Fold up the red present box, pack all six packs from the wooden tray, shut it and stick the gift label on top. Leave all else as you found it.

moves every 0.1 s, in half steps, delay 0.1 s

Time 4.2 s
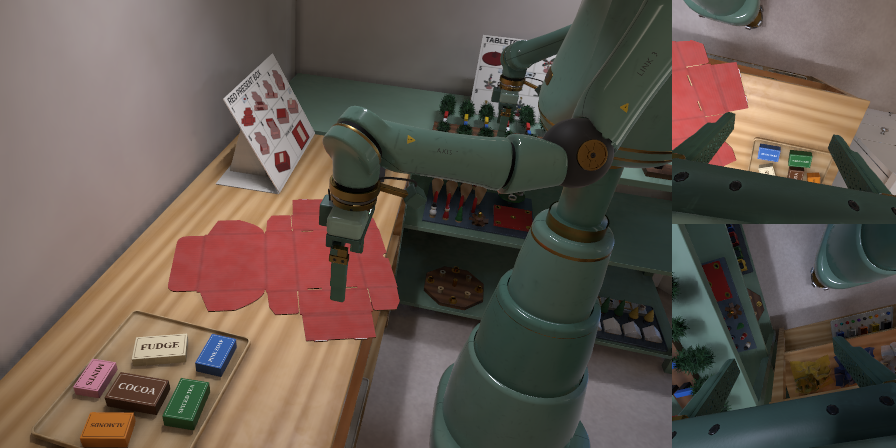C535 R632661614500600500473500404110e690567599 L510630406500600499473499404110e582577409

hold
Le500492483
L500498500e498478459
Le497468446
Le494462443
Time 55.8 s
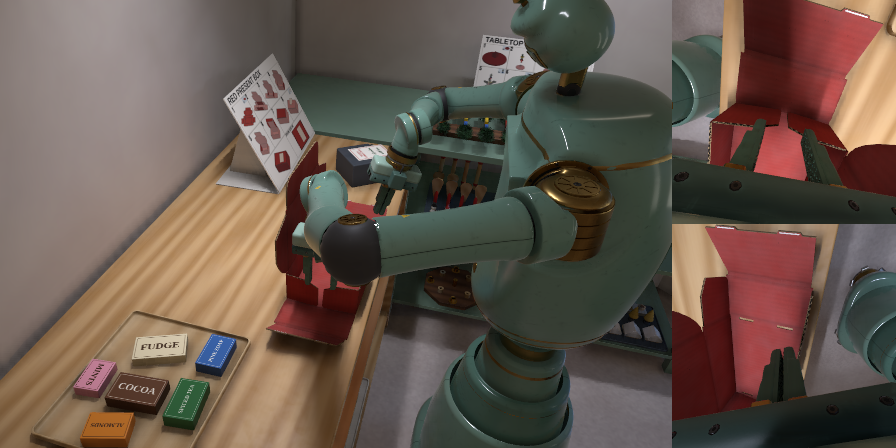C535 R541675518476597493597522487002e581630587 L501682460500600501404500527043e510607391

R555558529486548492500
R530576518493526499500
R510580510499510501500
R501552504501502501500
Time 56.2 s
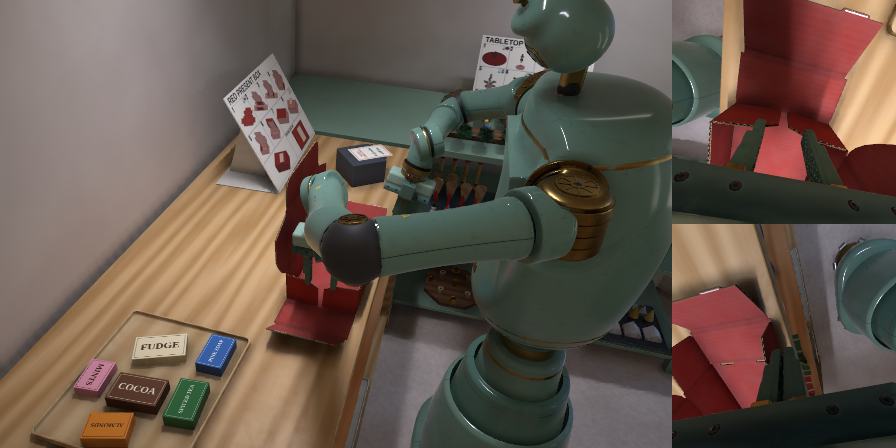C535 R546689521477597492593520470002e593636590 L501682460500600501404500527043e510607391

hold
hold
hold
L497510500499500501500
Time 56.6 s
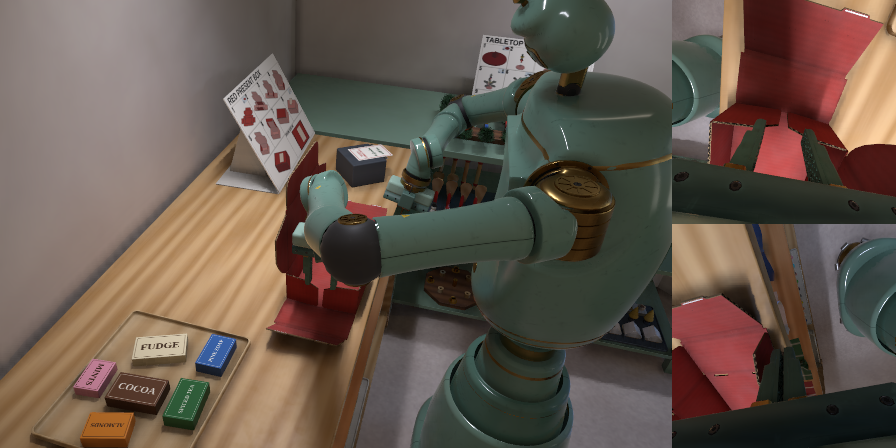C535 R546691522476597493593521470002e594637589 L501682460500600501404500527043e510607391

L497510500500500503500
L499510499500500503500
R494502500
R473502507496500499500 L500510500
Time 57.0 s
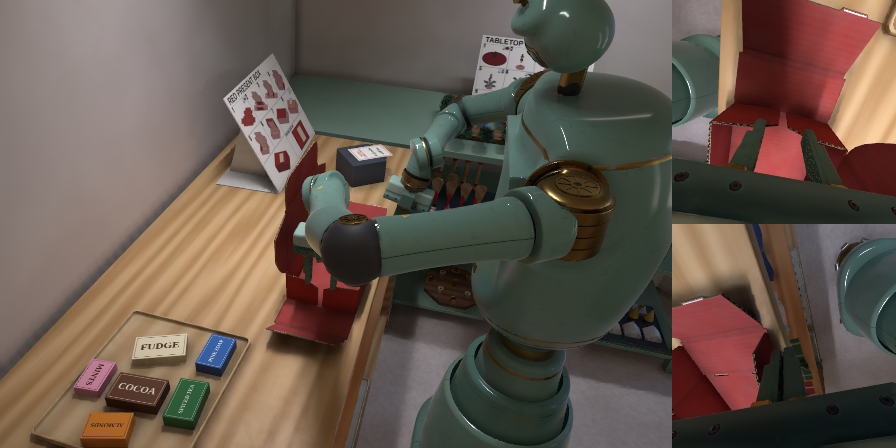C535 R546691522476597493593521470002e594637589 L501682460498600501404498527043e510607391

R449504515493500496500 L500510500500500500500
R436502513491500494500
R435498504489498492500
R438496487487498493500
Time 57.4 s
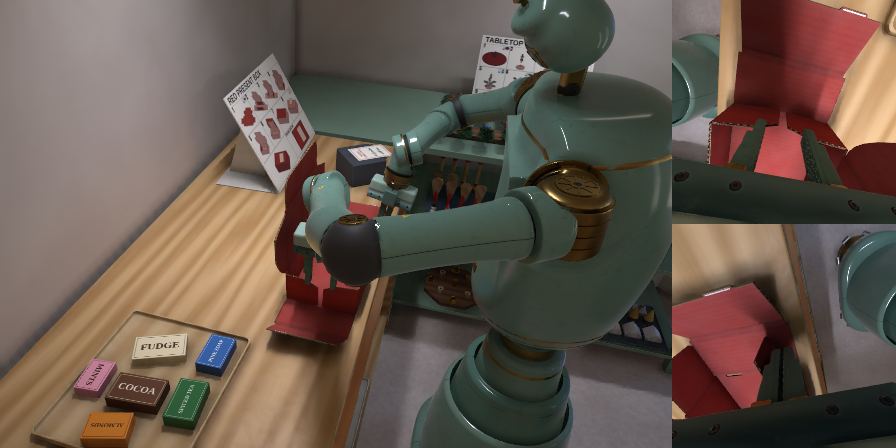C535 R534692523481597486594514469002e589636588 L501682460498600501404498527042e510607391

R442496471489498494500
R451496455490498493500
R464498442491498492500
R482500435496498493500e456518457
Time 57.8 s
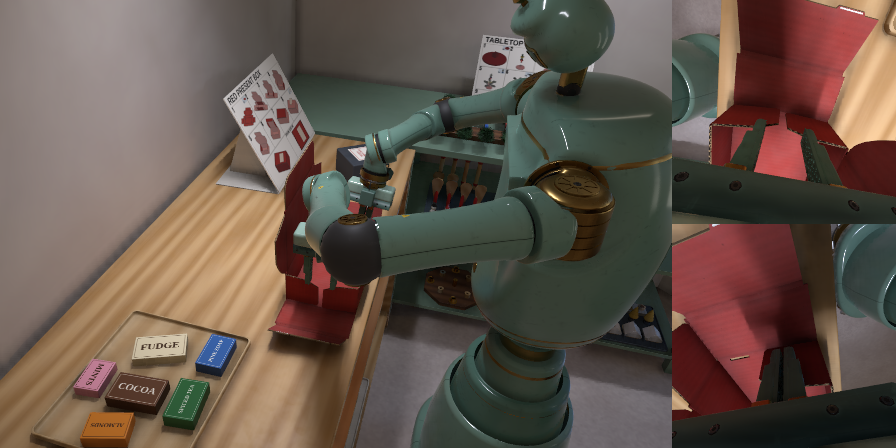C535 R524691514488597478595506470002e578638581 L501682460498600501404498527042e510607391

R495500434499498496500
R513500435
R526500445
R522502466
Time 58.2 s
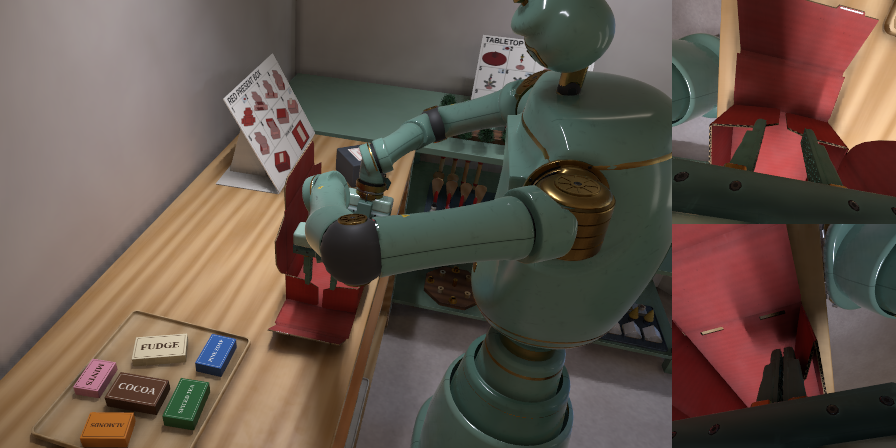C535 R526691501490597478596504471002e572641574 L501682460498600501404498527043e510607391

R507500493
R486500534
R474498572
R491498592503502506500
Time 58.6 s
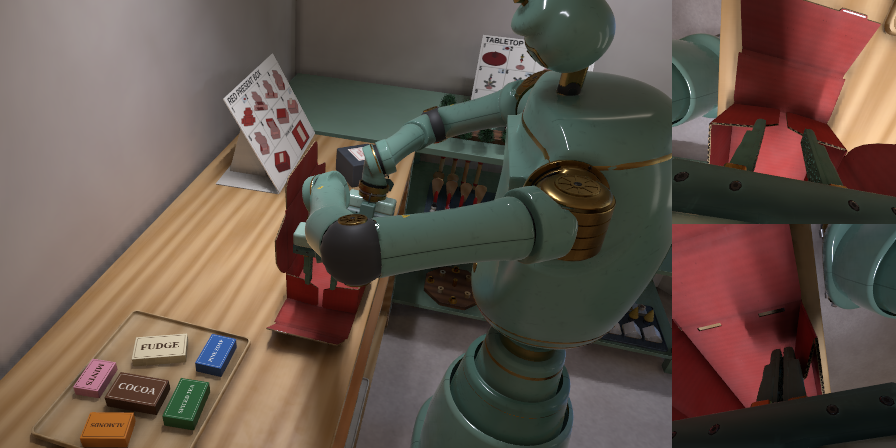C535 R524691507490597478596504471002e575640577 L501682460498600501404498527043e510607391

R514498595503504511500
R505486592487504519500
R481474591471504524500
R454480587463502517500
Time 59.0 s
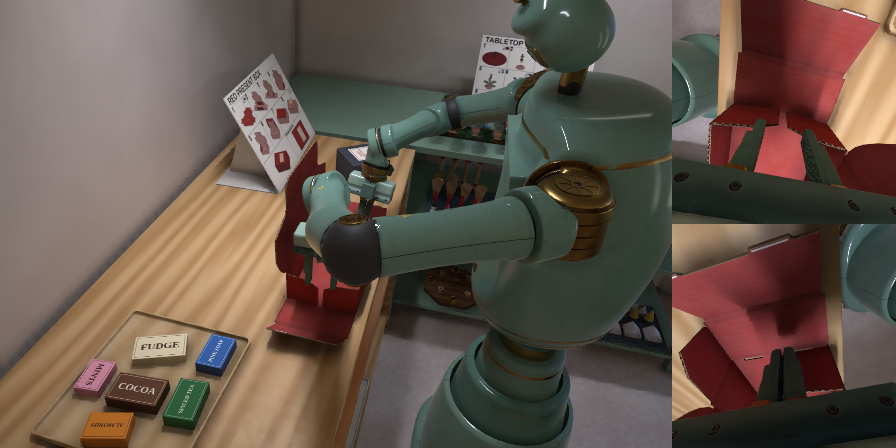C535 R523688527477592469594513467002e592635590 L501682460498600501404498527043e510607391

R436494577465496507500
R424506566467494499500
R421514555473494496500
R423520533483496497500
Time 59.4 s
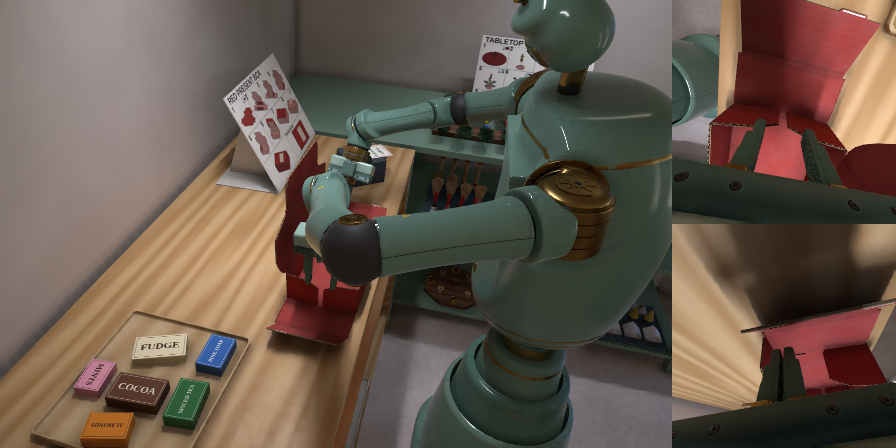C535 R508689542478582448595505468002e590636589 L501682460498600501404498527043e510607391

R429524512
R458516500
R484506499501500501500
hold
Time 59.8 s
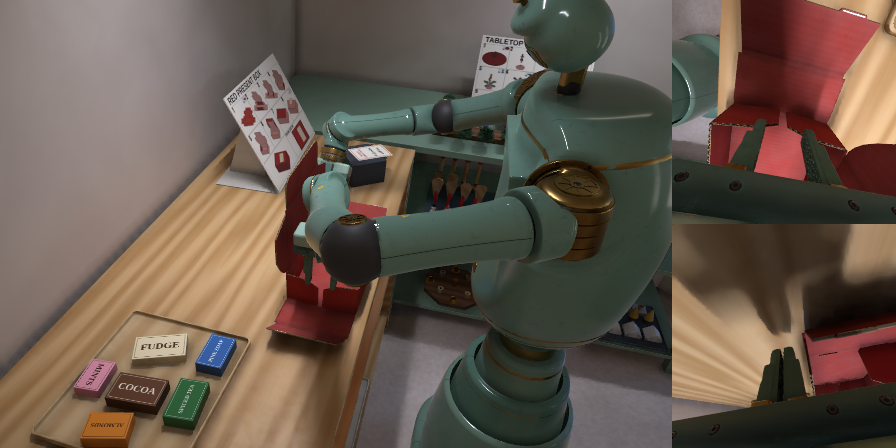C535 R499692544478580445595504469002e582638583 L501682460498600501404498527042e510607391

hold
hold
hold
R495504470
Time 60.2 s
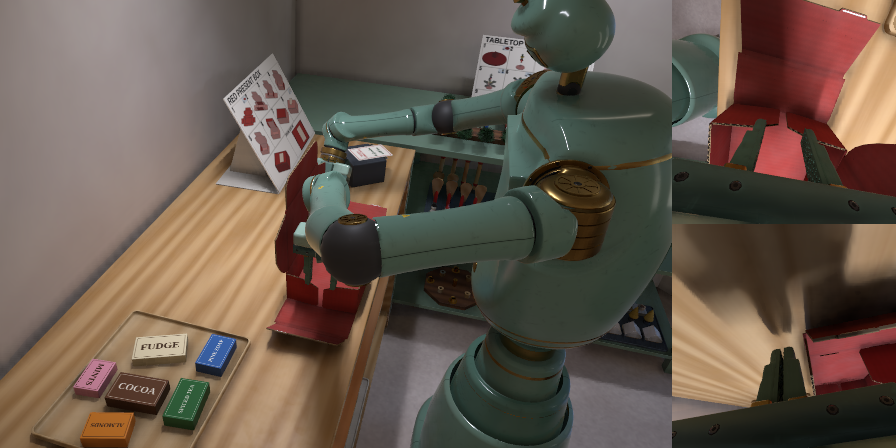C535 R499692544478581445595505469002e582638583 L501682460498600501404498527042e510607391

R495506445
R519504449504502504500
R548500468509506508500
R559498471513508510500
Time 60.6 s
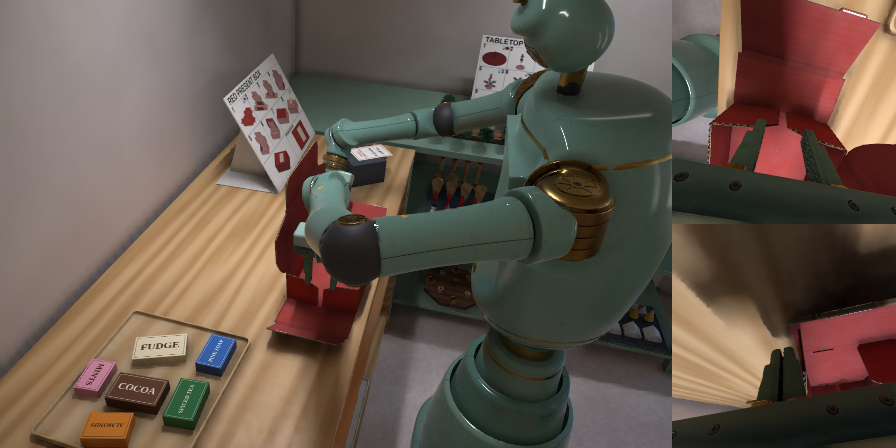C535 R503693534474582448594509467002e586640584 L501682460498600501404498527042e510607391

R553498460517508508500
R539498449527508507500
R526498442537508505500
R508496441538508507500
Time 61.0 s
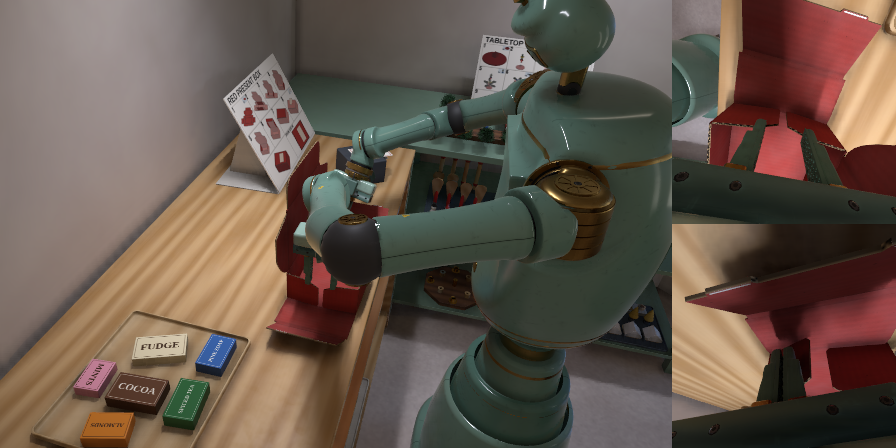C535 R512693524467588467591521464002e589640585 L501682460498600501404498527042e510607391

R494492441537508511500
R477488441530510518500
R461486445523510525500
R446486455517508528500
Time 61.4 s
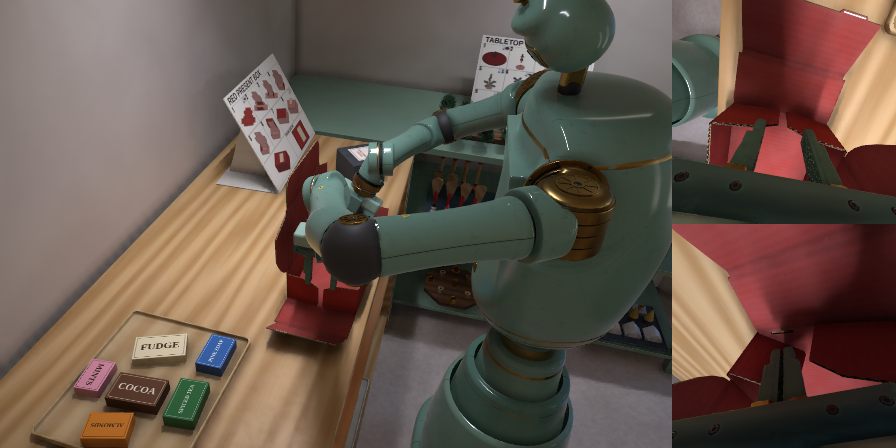C535 R508691512453588489584541465002e578645576 L501682460498600501404498527043e510607391

R439486468510508527500
R457492483504504518500
R489498497501500504500
R527506512497498489500
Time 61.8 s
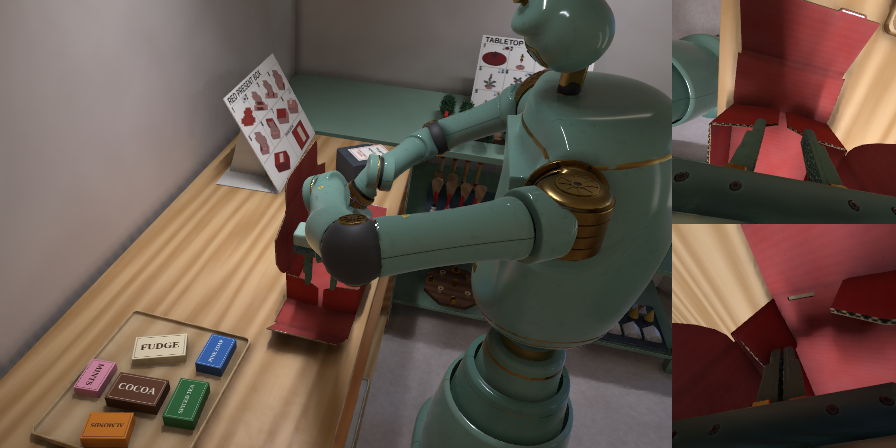C535 R500689508442582495577552464002e574647570 L501682460498600501404498527043e510607391

R553512526493494476500
R556516540487490470500
R544516552481490470500
R530512560470490476500
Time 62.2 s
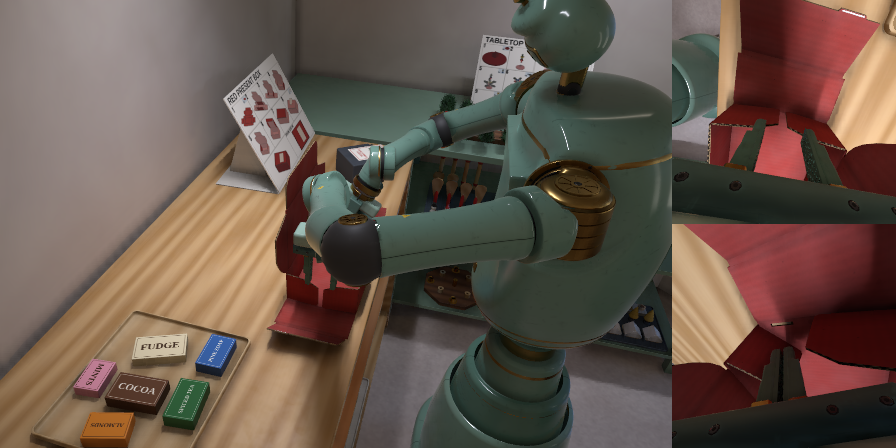C535 R510692516459590485587534465002e581643579 L501682460498600501404498527043e510607391

R519504563467486485505
R519476561491464497500
R527450558518440510500
R532438556533428515500
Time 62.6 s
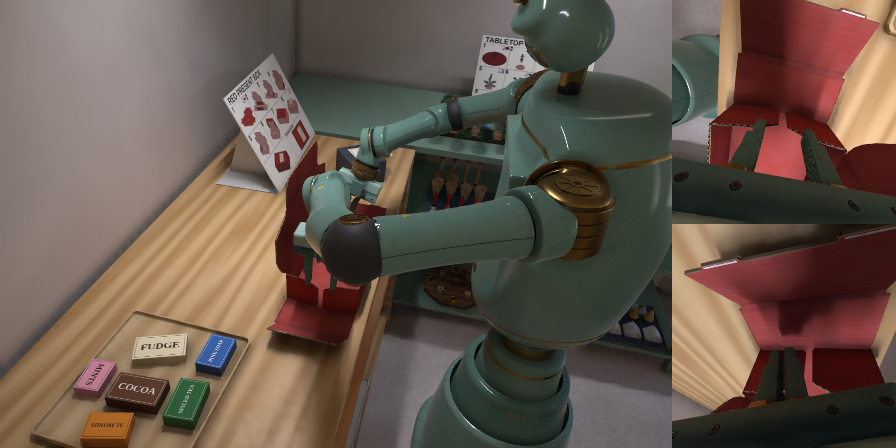C535 R515687529468590470595529487004e590635589 L501682460498600501404498527042e510607391

R533440558534426517500
R528456561531424525500
R522478563527426532500
R513504566520430539500
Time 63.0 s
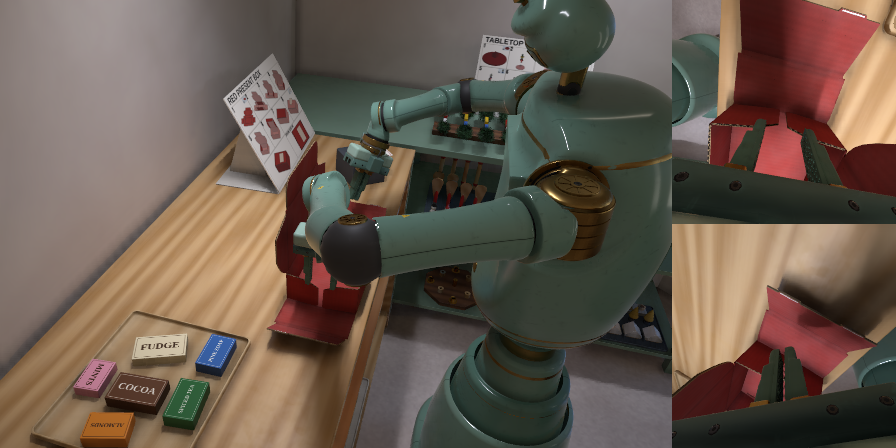C535 R521678542466590473579543545004e600626596 L501682460498600501404498527042e510607391

R508522564510434544500
R506526554506446540500
R503520542505458532500
R503518534505464527500
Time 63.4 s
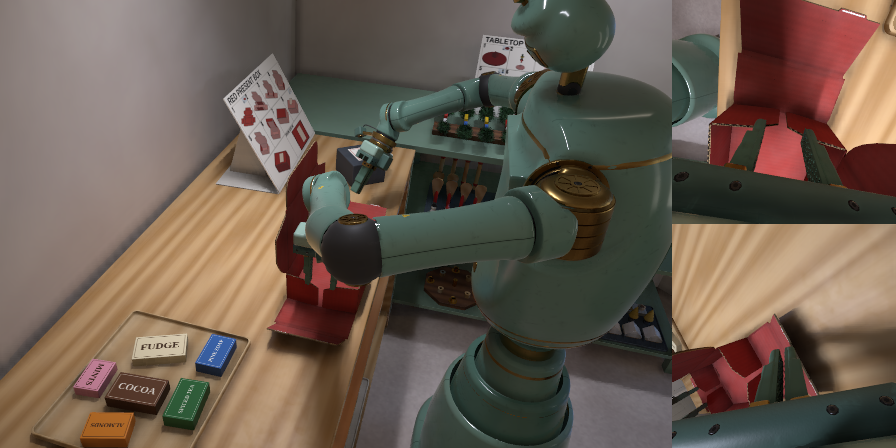C535 R522683553455581462540557572004e614623599 L501682460498600501404498527043e510607391

R502518530504468524500
R502512521503482517500
hold
hold
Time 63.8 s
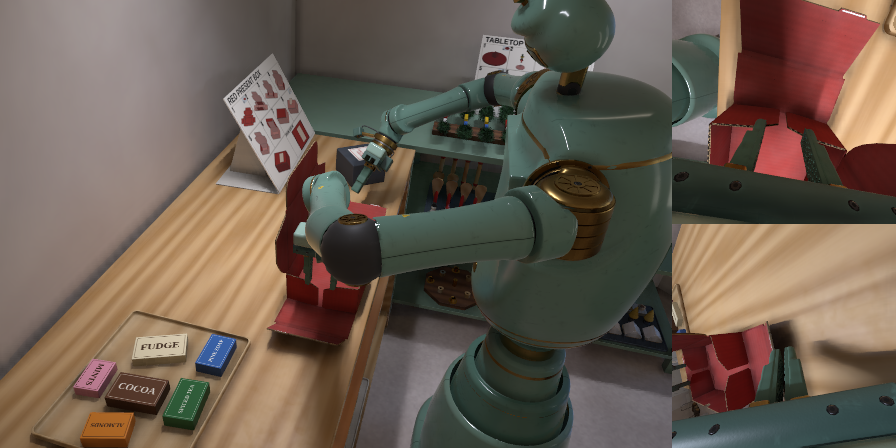C535 R523685558451576457522559578004e617623599 L501682460498600501404498527043e510607391

hold
R497520494499498499500 L501512499
R494538489 L501514499500500500503
R491540480
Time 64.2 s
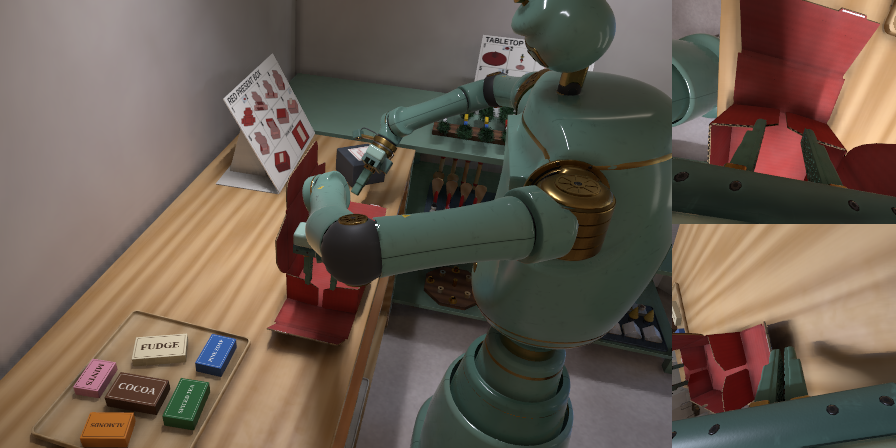C535 R522689556452576455522559577004e616626598 L501682460498600501404498527042e510607391

R488530475 L503516500
R488518469
R490504465 L503516500499500499500
R488482461496502504500
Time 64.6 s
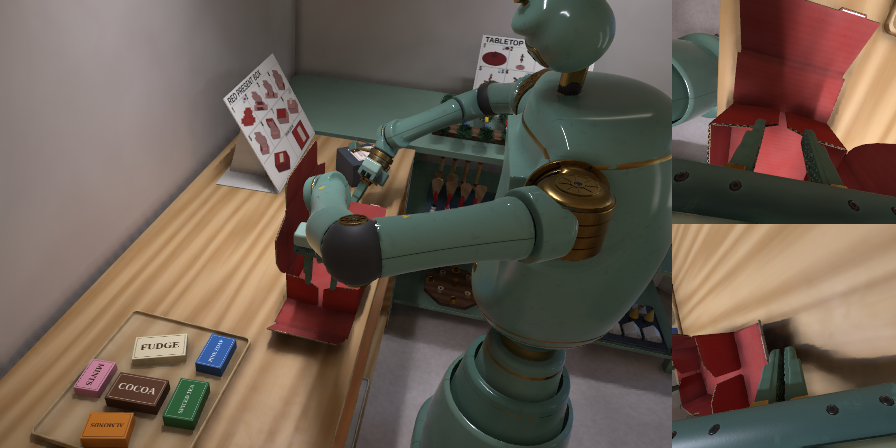C535 R520693550452576456522559577004e612630597 L501682460498600501404497527043e510607391

R487466456490502507540
R485466446480508514540 L501516499
R482476441473512521540
R482484438476510519513
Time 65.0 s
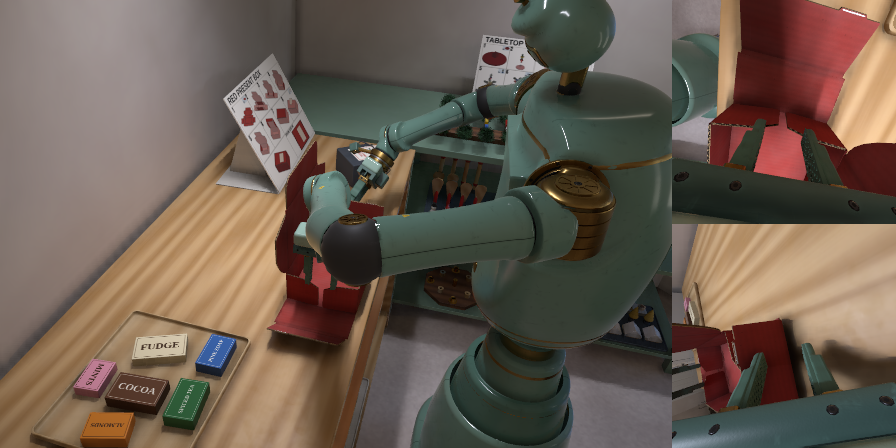C535 R517687539442564450520571568045e613633596 L501682460498600501404497527043e510607391

R482484438483506511505
R480482441489502506500
R478480445496500501510
R480484449508498497500
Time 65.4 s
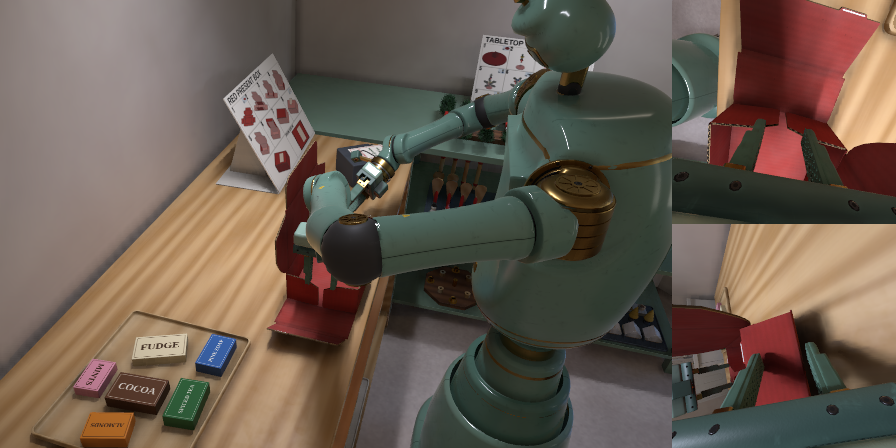C535 R513683527437556446518577561060e609639592 L501682460498600501404497527043e510607391

R481488456520500494500
R487494476518502496500
hold
hold
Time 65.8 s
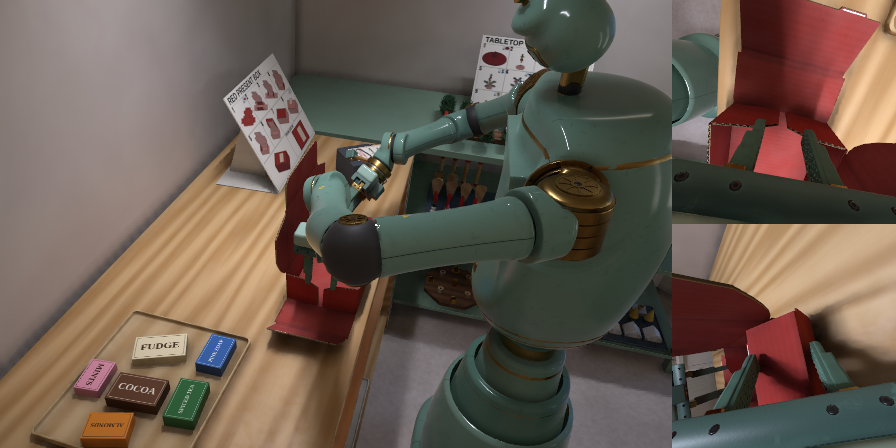C535 R511681521439563453520570569060e604642589 L501682460498600501404497527043e510607391

hold
R493504482523498491503
R484508468545500485489
R478510468555502484500
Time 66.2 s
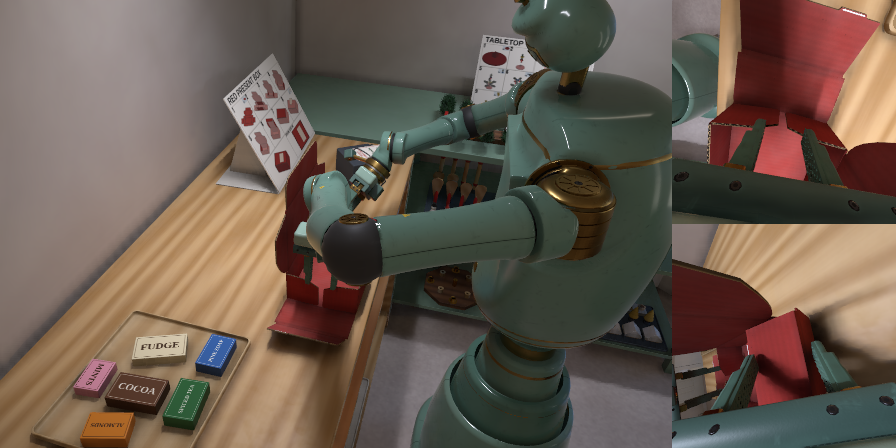C535 R510682518443573463522558579050e596644586 L501682460498600501404497527043e510607391

R480514480555502484493
R482520493555500484500
R482524502555500484491
R486524506549500487500
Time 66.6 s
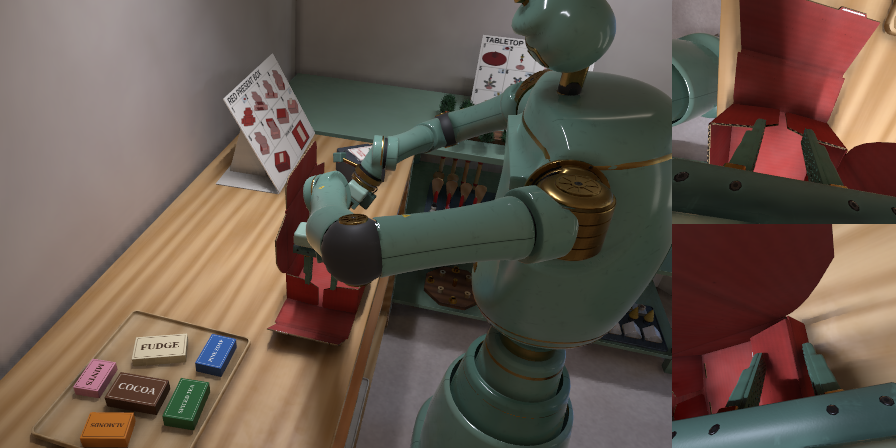C535 R506686516451587496527520594035e578645575 L501682460498600501404497527043e510607391

R492522506539500488490
R494520509521500493500
R496522507507500496490
R496520510501500499490
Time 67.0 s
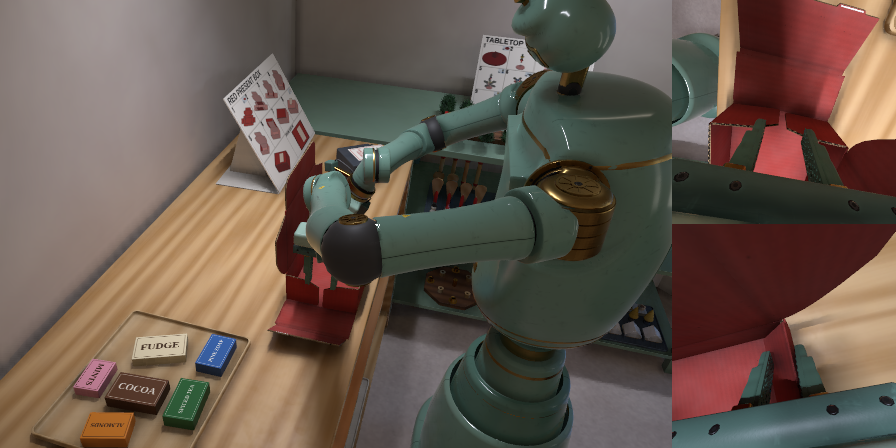C535 R505689517456589512527501596022e572645570 L501682460497600501404497527043e510607391

R494524511501500501490
R490528513504502510500
R487532513507502518500
R490530510507502515500
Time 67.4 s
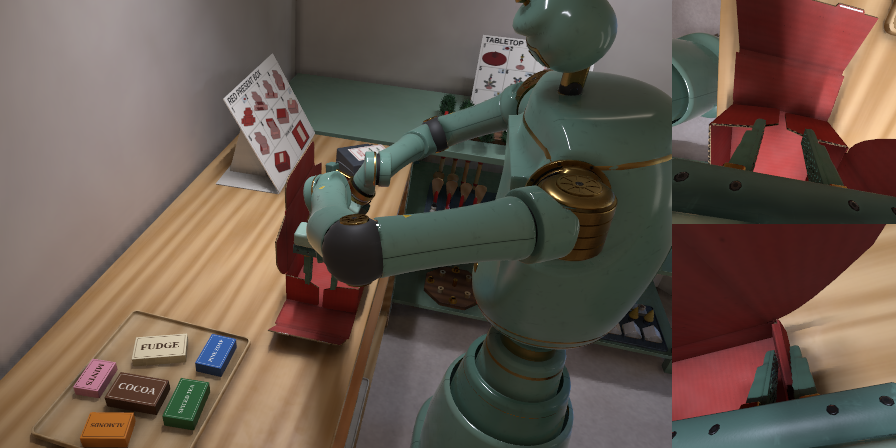C535 R504692519450585513527501596015e574647570 L501682460498600501404497527044e510607391

R494526509
R499518507
R500516506501500499493
R500516506
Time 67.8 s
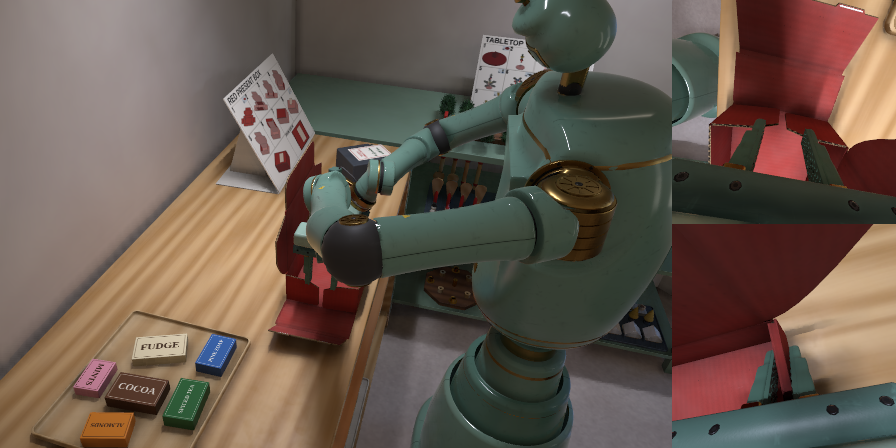C535 R504693519448584514527501596012e575647570 L501682460498600502404497527044e510607391

hold
R499518504
R499520504
R499522504501502501490
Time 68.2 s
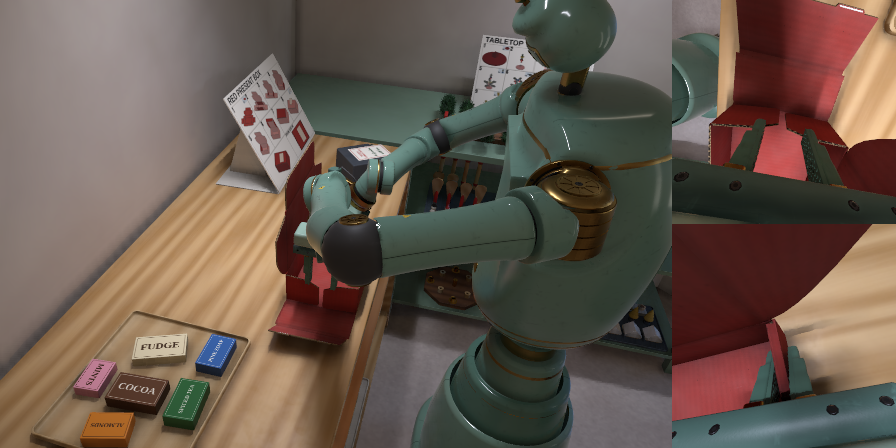C535 R504694519448584514527501596011e575647570 L501682460498600501404497527044e510607391

R499526504
R499530504501502501497
R499532504
R499532504503502500497
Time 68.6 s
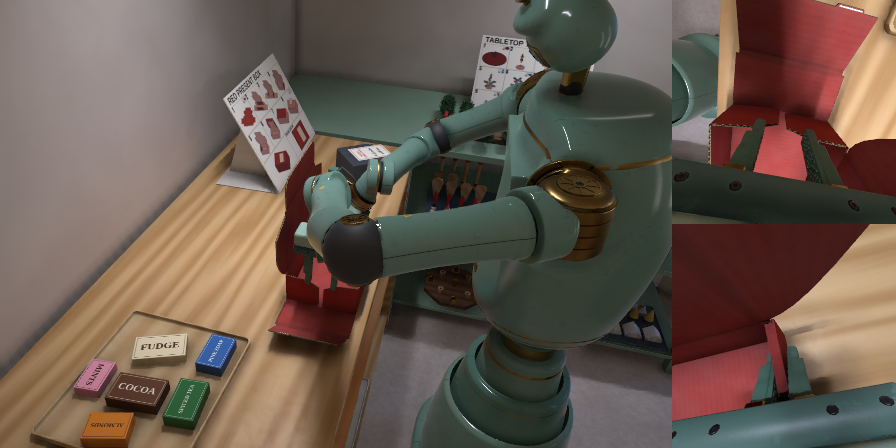C535 R504694520448584513527501596010e575647571 L501682460497600501404497527044e510607391

R499530504503502500497
R497530503503502503500
R497528503503502503497
hold
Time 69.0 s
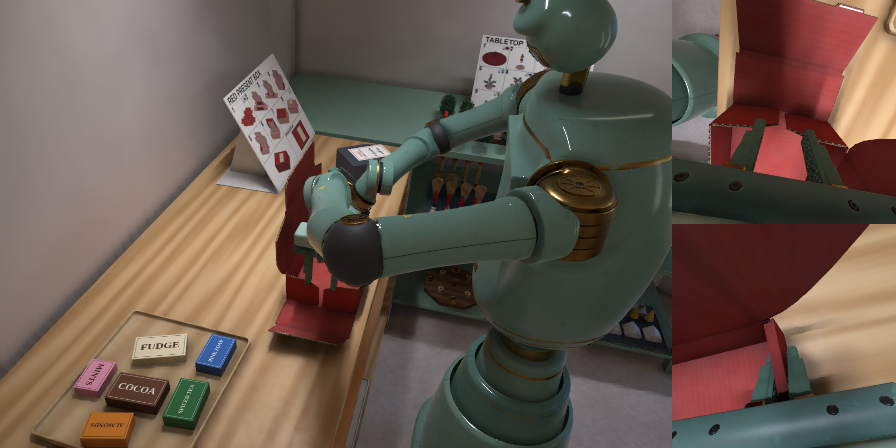C535 R504694520448585514527501596009e575648570 L501682460497600501404497527044e510607391

hold
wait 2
R499512504503502503504
R499500504
R497496503
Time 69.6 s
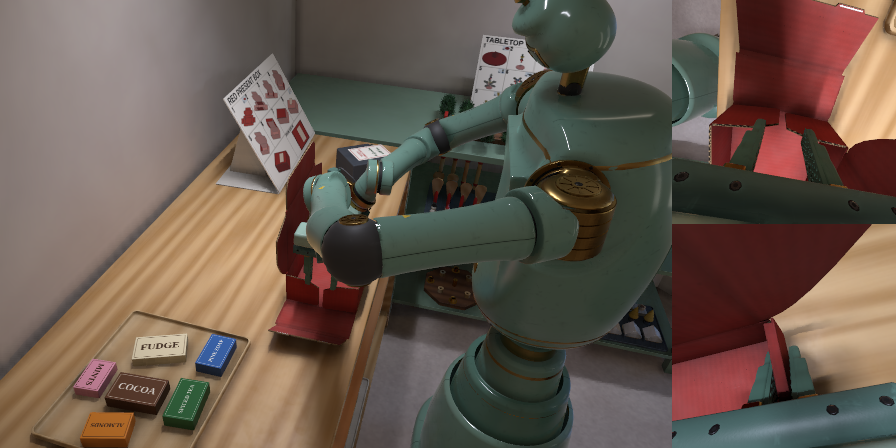C535 R504694520449585514527500596013e575647571 L501682460498600501404497527043e510607391

hold
hold
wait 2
R499502501500500503494
hold
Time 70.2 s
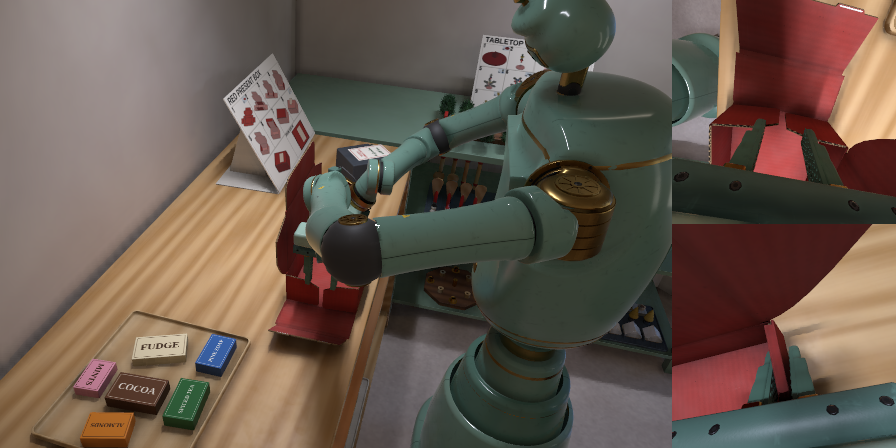C535 R504694520448584514527500596013e575647571 L501682460498600501404497527043e510607391

hold
R500502503
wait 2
R500504503
R500510503
R500516503
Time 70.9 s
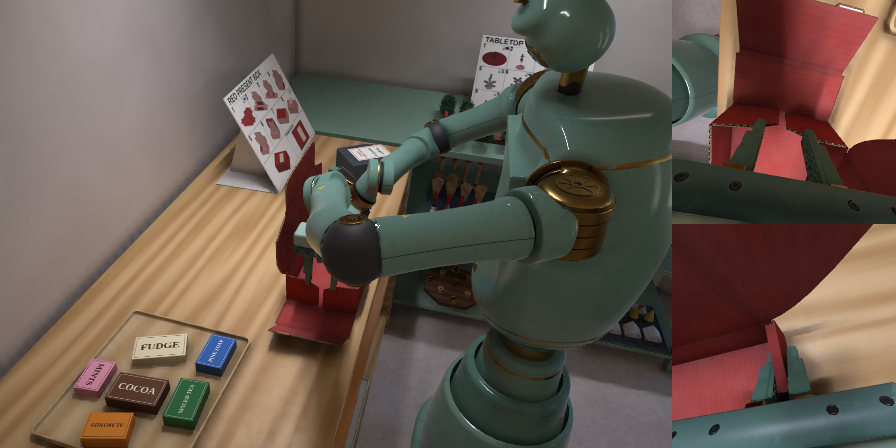C535 R504694520447584514527501596009e575647571 L501682460498600501404497527043e510607391

R500520503
R500526503
R500532503501502499500
R500534503
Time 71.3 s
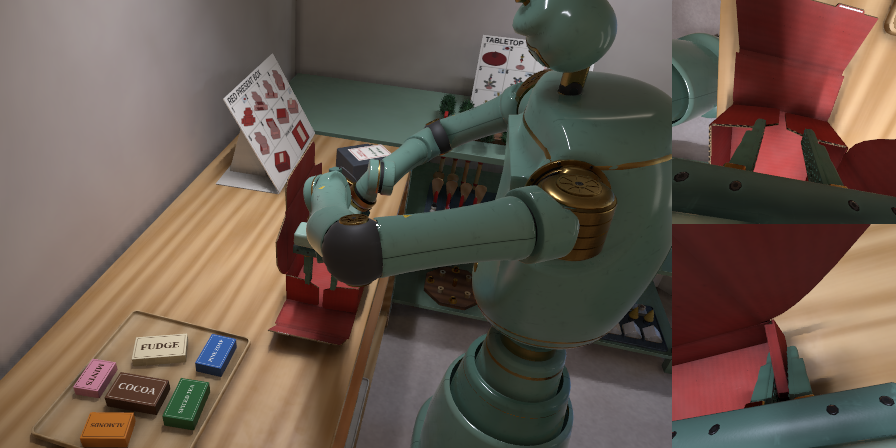C535 R504694520448584513527501596010e575648571 L501682460497600501404497527043e510607391

R499532504
hold
hold
R499514504504502504496 L501486499
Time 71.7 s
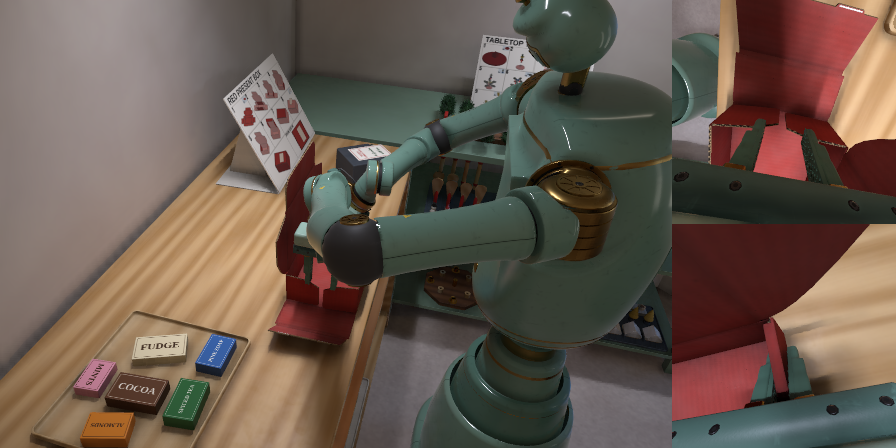C535 R504695519449585513527501596010e575648570 L501682460497600501404497527043e510607391

R499504504 L499462493500506500492
R499500504 L486460469511532511492
R497500503501502504500 L475476442523560520492
L470488425529574522492
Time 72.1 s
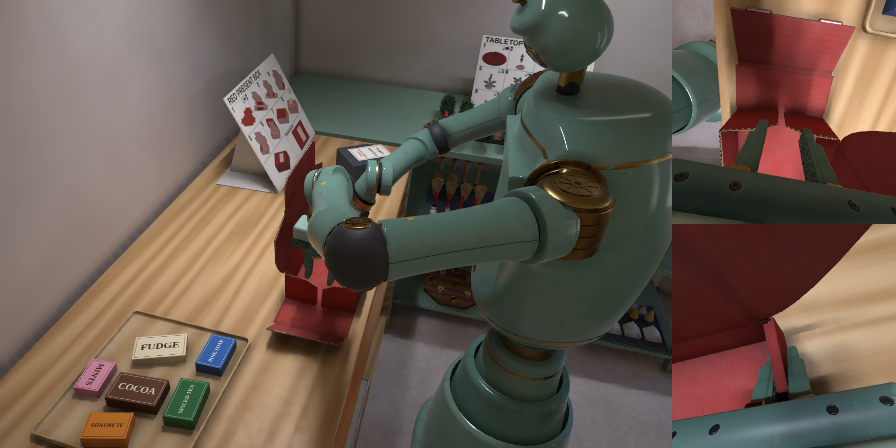C535 R504695520449585514528501596009e575648570 L498676454492599510413488548038e514606378

L470492425529576525500
L470500428529576531500e578516383
L470508434526572534500
L474514447520558531492
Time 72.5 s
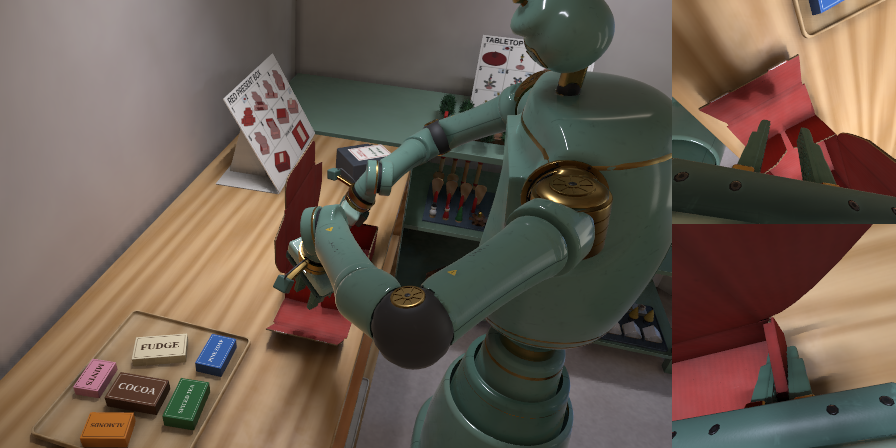C535 R504695520449585514527501596009e575648571 L492676439485592536455461580030e530610354

L480516461514544525492
L483518469512536523500
L484520470512534523492
L484520470512534525500
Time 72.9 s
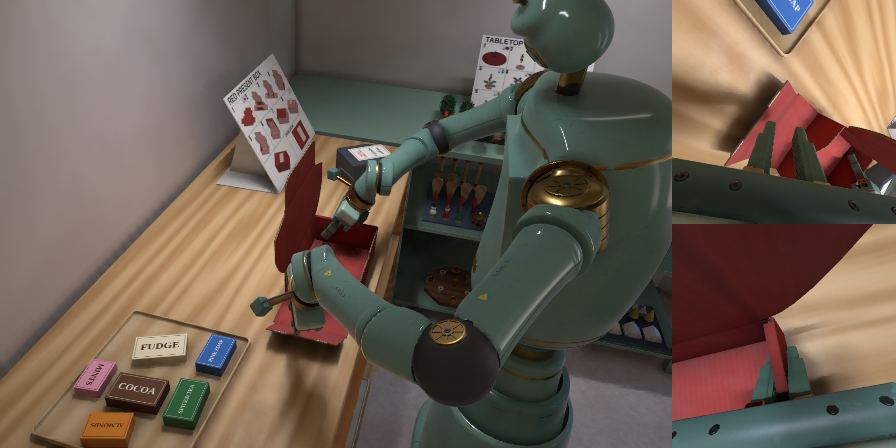C535 R504695520449585514527501596009e575648570 L488679431482585550488448584014e538612347

L486518469512534525495
L486518469512534525500
L486518472512530523500
L490512482506518514500
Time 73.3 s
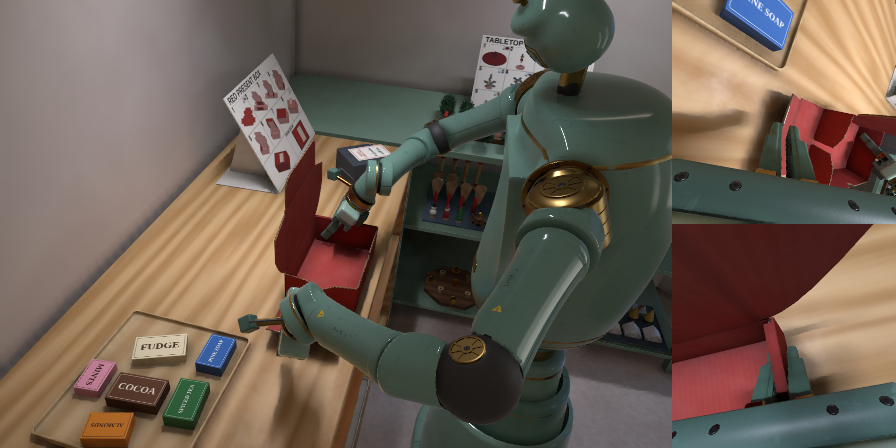C535 R504695520449585514527501596009e575648571 L485683425481577561518441579007e543614344

L496504493503508506500
hold
L501500501500500500503
L501500501499500501503
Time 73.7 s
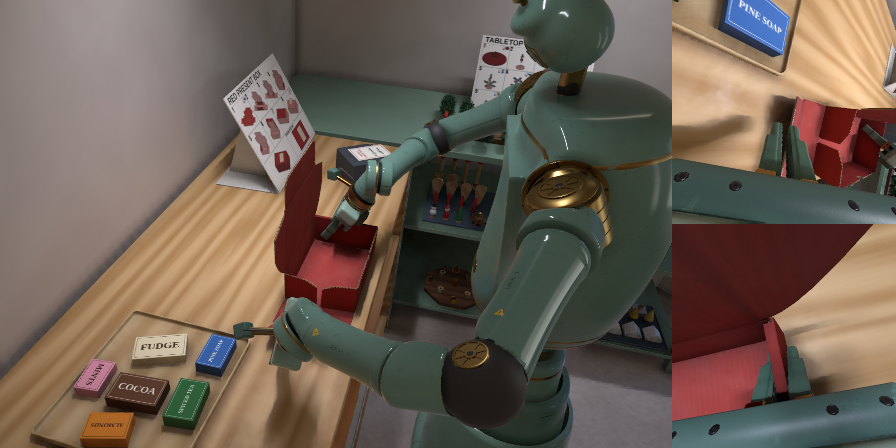C535 R504695520449585514527501596009e575648570 L484684424482575563522441577009e543615343

hold
L500500500500500500497
hold
hold
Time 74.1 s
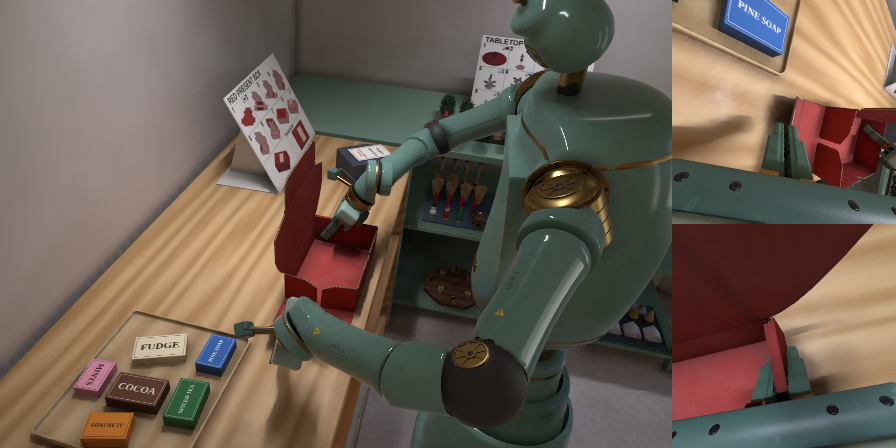C535 R504695520449585514527501596009e575648570 L484684424481576563522441578004e543615343

L503522503
L503540508500498500500
L503540514
L506532523
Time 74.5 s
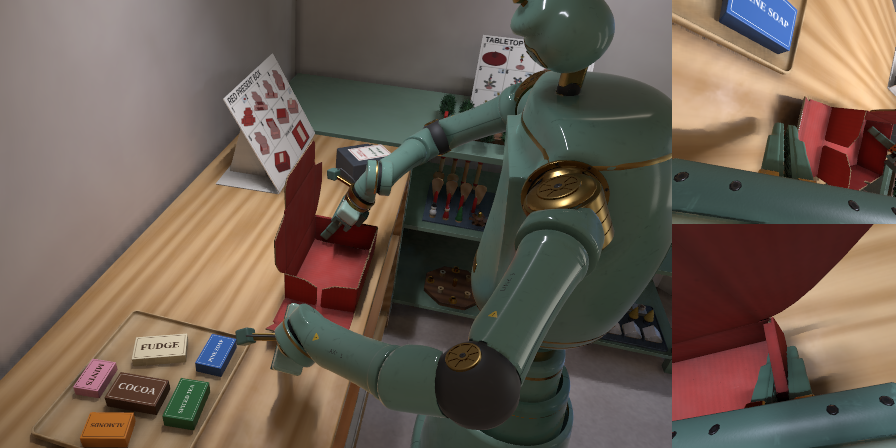C535 R504695520449585514527501596009e575648570 L485690426481576563522441578004e542617345

L507518530
L510504535
L512482539504498499500
L515466545513496498540e493492504
